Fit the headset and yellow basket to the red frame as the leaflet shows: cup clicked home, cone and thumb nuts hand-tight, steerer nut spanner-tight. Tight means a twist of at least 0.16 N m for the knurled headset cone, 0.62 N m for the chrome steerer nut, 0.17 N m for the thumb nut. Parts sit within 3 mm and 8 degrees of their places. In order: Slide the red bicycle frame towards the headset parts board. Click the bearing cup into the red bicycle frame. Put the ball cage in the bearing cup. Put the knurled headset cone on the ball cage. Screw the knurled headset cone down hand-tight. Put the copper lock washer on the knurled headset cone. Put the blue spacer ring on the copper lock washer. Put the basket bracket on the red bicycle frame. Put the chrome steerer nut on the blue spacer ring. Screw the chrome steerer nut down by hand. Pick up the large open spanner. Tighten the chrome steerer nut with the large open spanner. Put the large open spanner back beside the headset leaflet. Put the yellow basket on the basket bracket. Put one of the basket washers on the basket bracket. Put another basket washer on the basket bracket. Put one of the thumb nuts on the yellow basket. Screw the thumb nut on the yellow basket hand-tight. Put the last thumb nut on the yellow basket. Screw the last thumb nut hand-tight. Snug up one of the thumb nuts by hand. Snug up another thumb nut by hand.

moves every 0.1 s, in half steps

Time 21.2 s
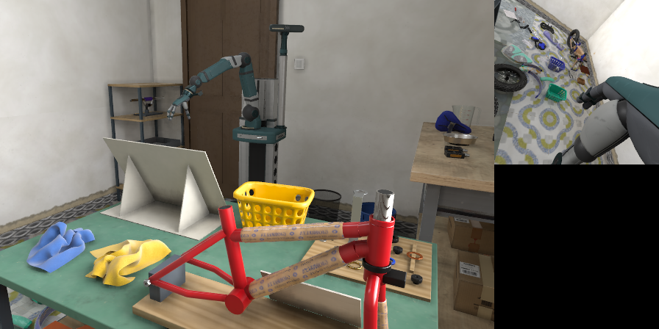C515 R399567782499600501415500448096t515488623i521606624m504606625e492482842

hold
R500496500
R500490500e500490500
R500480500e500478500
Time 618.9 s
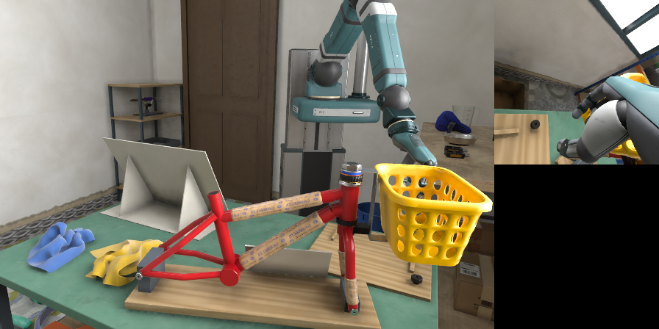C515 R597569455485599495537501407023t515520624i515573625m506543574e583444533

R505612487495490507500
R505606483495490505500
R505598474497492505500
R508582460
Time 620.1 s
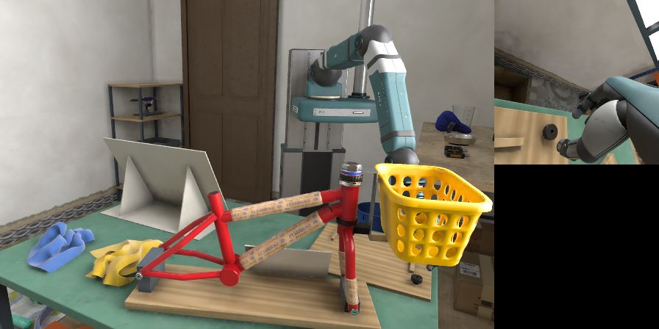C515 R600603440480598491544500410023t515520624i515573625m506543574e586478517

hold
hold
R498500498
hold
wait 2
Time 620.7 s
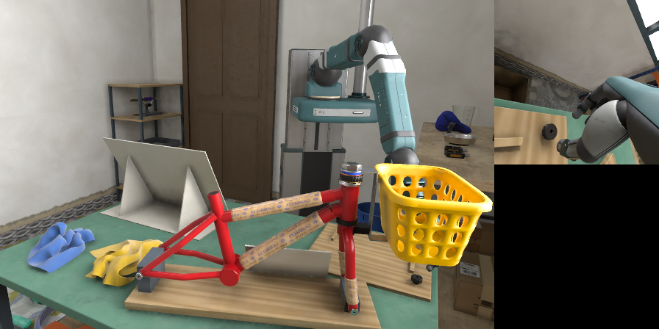C515 R600603440480598491544500410023t515520624i515573625m506543574e586478517

R500514502
R502528502
R502540502
R502542500
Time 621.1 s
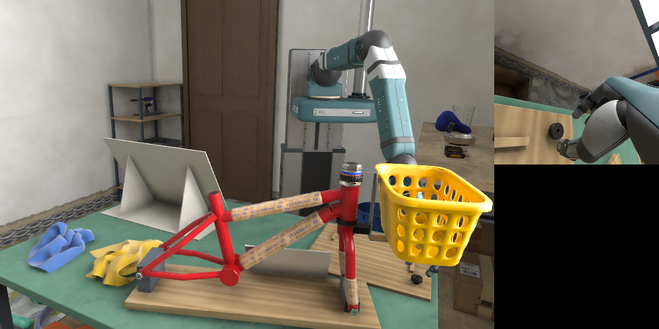C515 R600608440480598491544501410023t515520624i515573625m506543574e586482517

R500538502
R500528500
R500514500
hold
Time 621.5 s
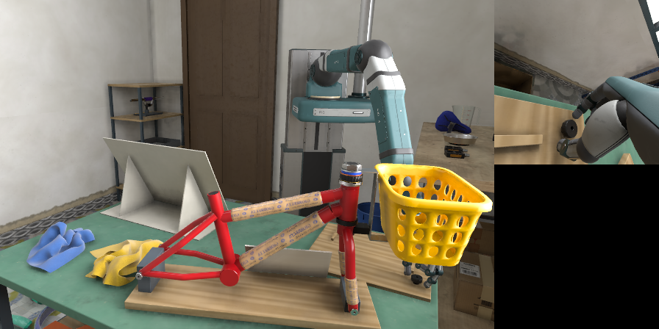C515 R600614440480598491544501410023t515520624i515573625m506543574e586488516

R500500500
Rt500504500i500496500
hold
Ri500496500
Rt500503500i500496500
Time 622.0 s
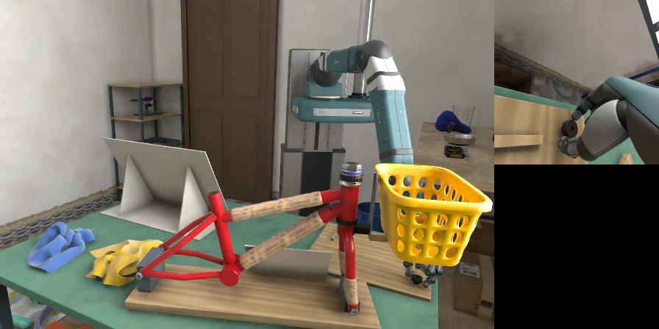C515 R600614440480598491544500410017t515524624i515569625m506543574e586488516

Ri500496500
Rt500502500i500496500
Rt500503500i500496500
Ri500496500
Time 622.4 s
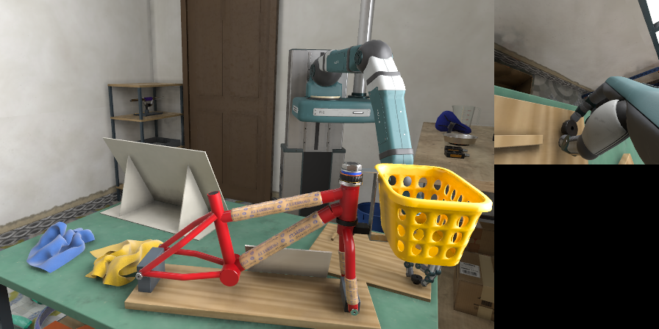C515 R600614440480598491544500410013t515526624i516565625m506543574e586488516

Rt500503500i500496500
Rt500503500i500495500
Rt500501500i500498499
Rt501506499i501494498m500500498
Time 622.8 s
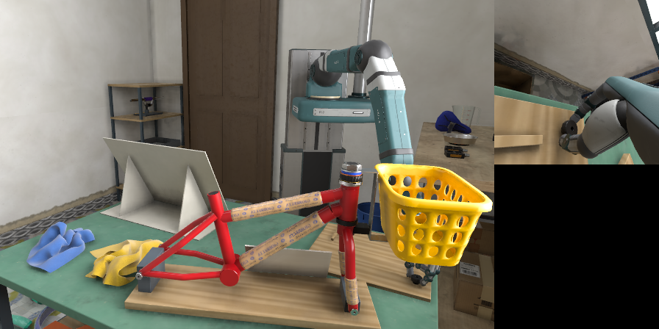C515 R600614440480598491544500410011t515527624i515563625m506543574e586488516

Rt501510497i501490496m500500497
Rt501511497
Rt501512497i501490497m500500497
Rm500500497
Rm500500497
